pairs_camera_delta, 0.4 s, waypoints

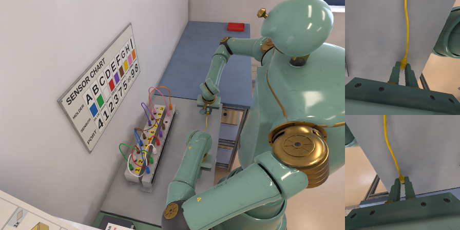R 192 -18 1109, 11 49 86, -97 -14 20, 12. L 101 248 861, 4 74 67, 97 14 -20, 14. Base. Camera 836, -5 -69 -72

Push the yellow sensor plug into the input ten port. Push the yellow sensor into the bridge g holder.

R: position x=-8 y=-22 z=-14 rotation rx=-26.7 ry=-4.1 rz=+5.5 grip=-12 | L: position x=+5 y=-50 z=+11 rotation rx=+26.6 ry=+3.5 rz=-5.7 grip=-14
